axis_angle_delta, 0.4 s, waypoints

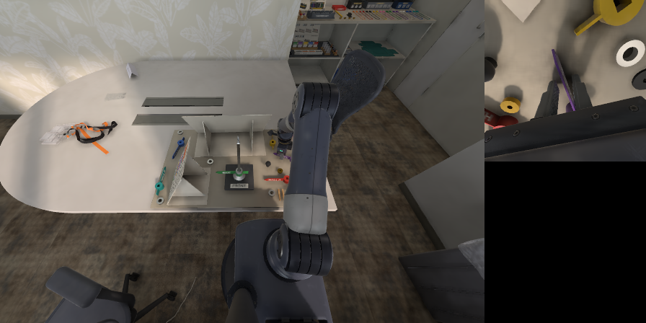R 558 -79 26, -5 -12 -99, 93 -38 -1, 23. Base. Head 0 56. Camera 13 153 778, 56 0 -83, 0 -100 0

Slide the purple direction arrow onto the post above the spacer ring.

position: 0.0 0.0 -0.1; rotation: 0.74 -0.67 0.00 0.7; gripper: 0.0
base: 0.0 0.0 0.0
